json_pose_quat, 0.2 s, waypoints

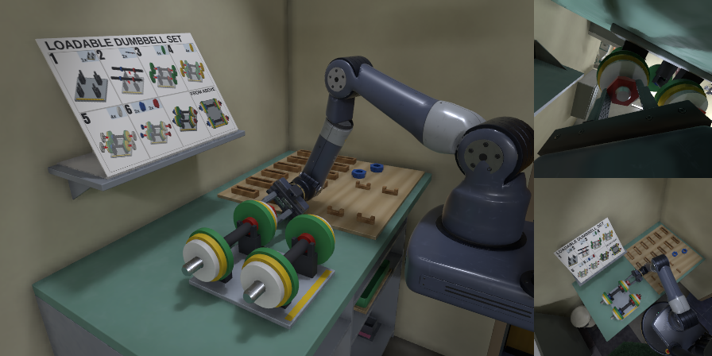R 511 95 84, 1 100 -1, -76 1 -65, 46. Base. Camera 28 791 517, 53 -76 -37, -83 -56 -3
{"arm": {"position": [0.511, 0.095, 0.084], "rotation": [0.642, -0.643, 0.301, 0.289], "gripper": 0.046}, "base": [0.000, 0.000, 0.000]}

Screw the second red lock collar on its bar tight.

{"arm": {"rotation": [0.467, -0.459, 0.539, 0.530], "gripper": 0.036}}
